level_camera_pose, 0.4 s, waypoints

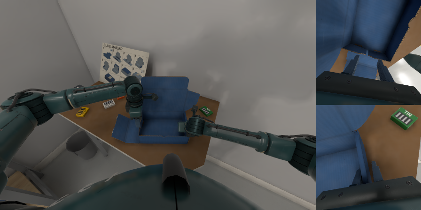R 156 550 368, 5 84 54, 100 -4 -3, 21. L -95 474 361, -1 100 0, 7 1 -100, 52. Base. Camera 575, 0 71 70, 100 0 0
R539638342505584554600496497021 L476618340499600500507501400052 B500500500

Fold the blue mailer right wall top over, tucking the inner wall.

R539640343503583555600497498020 L466617335499600499560500420014
